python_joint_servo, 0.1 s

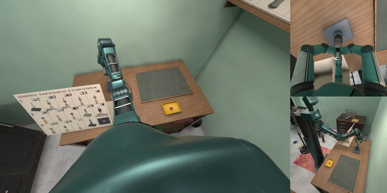R joints 1 54 75 19 -92 158, 669 23 979, 0 0 -100, -88 -47 0, 13, tips 0 -16 136, 11 6 135, -14 8 136. Torso joints 614. Base. Camera 97 -25 1494, 48 -19 -86, -36 -93 0
arm.servo_j([0.021, 0.939, 1.305, 0.323, -1.604, 2.749])
arm.gripper.move(0.013)
arm.move_thumb(0.000, -0.016, 0.136)
arm.move_index(0.011, 0.006, 0.135)
arm.move_middle(-0.014, 0.008, 0.136)
torso.move(0.614)
base.move(0.000, 0.000, 0.000)

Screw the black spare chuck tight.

arm.servo_j([0.007, 0.932, 1.319, 0.257, -1.588, 2.834])
arm.gripper.move(0.000)
arm.move_thumb(0.000, 0.000, 0.124)
arm.move_index(-0.008, -0.005, 0.118)
arm.move_middle(0.007, -0.004, 0.118)
